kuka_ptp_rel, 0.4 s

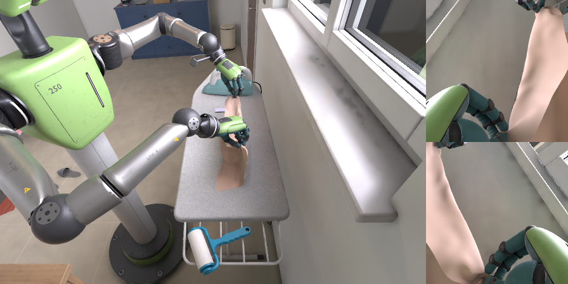R joints 75 18 -77 90 53 -47 11, 611 107 1043, 34 13 -93, 44 85 28, 0, tips 15 38 124, 24 53 125, 6 53 125, -10 43 56, -22 42 51. L joints 77 87 -80 118 74 -44 9, 503 379 1042, 18 6 -98, -89 43 -14, 0, tips 15 -40 123, 23 -54 125, 6 -53 124, -10 -43 56, -22 -42 50. Camera 770 -387 1547, -33 64 -69, 92 38 -8

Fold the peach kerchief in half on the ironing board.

R: PTP_REL {A1 -2.86, A2 -4.78, A3 -2.62, A4 -12.34, A5 -0.76, A6 9.86, A7 -5.56}
L: PTP_REL {A1 -4.80, A2 -5.46, A3 -2.72, A4 -8.57, A5 -6.59, A6 8.75, A7 0.49}
